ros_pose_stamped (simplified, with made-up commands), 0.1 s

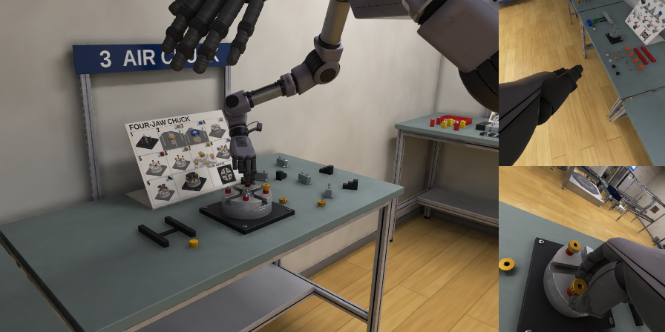R 256 -414 952, 0 0 -100, -3 100 0, 28, tips 15 25 125, 22 68 126, 5 69 125, -11 40 66, -27 37 59. L 447 331 1402, -6 -50 -87, -78 -52 35, 29, tips 55 -104 74, 30 -143 97, 5 -154 102, -20 -144 98, -44 -120 89. Base. Camera 556 882 1410, -22 -93 -30, -97 23 1
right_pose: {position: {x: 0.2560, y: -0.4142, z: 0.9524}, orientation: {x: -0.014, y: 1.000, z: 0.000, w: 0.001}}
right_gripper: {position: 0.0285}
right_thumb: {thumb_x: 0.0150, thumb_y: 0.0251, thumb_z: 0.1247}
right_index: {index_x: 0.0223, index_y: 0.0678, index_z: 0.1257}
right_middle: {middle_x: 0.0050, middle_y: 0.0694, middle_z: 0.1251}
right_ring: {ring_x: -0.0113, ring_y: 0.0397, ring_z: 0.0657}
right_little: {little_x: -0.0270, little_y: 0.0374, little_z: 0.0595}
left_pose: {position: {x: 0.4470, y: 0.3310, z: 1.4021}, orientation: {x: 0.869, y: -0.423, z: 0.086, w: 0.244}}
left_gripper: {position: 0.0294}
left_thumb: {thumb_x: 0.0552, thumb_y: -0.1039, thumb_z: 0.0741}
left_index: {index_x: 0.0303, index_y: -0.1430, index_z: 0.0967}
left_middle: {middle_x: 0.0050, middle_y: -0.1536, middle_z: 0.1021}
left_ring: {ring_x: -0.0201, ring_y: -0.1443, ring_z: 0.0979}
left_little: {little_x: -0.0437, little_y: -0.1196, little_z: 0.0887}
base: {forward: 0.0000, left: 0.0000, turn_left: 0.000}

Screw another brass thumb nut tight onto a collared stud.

right_pose: {position: {x: 0.2560, y: -0.4143, z: 0.9524}, orientation: {x: 0.016, y: 1.000, z: 0.000, w: 0.001}}
right_gripper: {position: 0.0186}
right_thumb: {thumb_x: 0.0150, thumb_y: 0.0311, thumb_z: 0.1247}
right_index: {index_x: 0.0213, index_y: 0.0618, index_z: 0.1257}
right_middle: {middle_x: 0.0050, middle_y: 0.0644, middle_z: 0.1251}
right_ring: {ring_x: -0.0113, ring_y: 0.0397, ring_z: 0.0658}
right_little: {little_x: -0.0272, little_y: 0.0374, little_z: 0.0592}
left_pose: {position: {x: 0.4471, y: 0.3308, z: 1.4020}, orientation: {x: 0.869, y: -0.423, z: 0.086, w: 0.244}}
left_gripper: {position: 0.0291}
left_thumb: {thumb_x: 0.0552, thumb_y: -0.1039, thumb_z: 0.0742}
left_index: {index_x: 0.0307, index_y: -0.1426, index_z: 0.0975}
left_middle: {middle_x: 0.0050, middle_y: -0.1533, middle_z: 0.1023}
left_ring: {ring_x: -0.0199, ring_y: -0.1442, ring_z: 0.0982}
left_little: {little_x: -0.0447, little_y: -0.1216, little_z: 0.0857}
